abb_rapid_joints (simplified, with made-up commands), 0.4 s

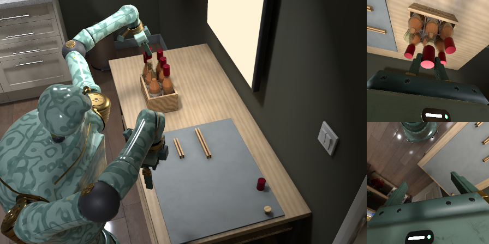R joints 135 6 -96 98 158 -101 119, 346 45 1180, 0 0 -100, 0 100 0, 110. L joints 82 133 -70 80 136 -99 10, 99 759 1136, 30 17 -94, -50 87 0, 32. Torso joints 335. Base. Camera 632 -703 2161, -18 70 -69, 97 23 -1
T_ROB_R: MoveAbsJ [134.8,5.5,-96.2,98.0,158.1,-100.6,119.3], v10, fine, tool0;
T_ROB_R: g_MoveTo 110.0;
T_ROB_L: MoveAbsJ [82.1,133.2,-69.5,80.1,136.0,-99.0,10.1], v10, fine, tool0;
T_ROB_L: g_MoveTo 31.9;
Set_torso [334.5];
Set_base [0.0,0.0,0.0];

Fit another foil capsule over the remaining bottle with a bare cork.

T_ROB_L: MoveAbsJ [83.6,133.1,-71.7,80.4,134.2,-97.3,9.2], v40, fine, tool0;
T_ROB_L: g_MoveTo 21.7;
Set_base [0.2,-0.1,0.0];
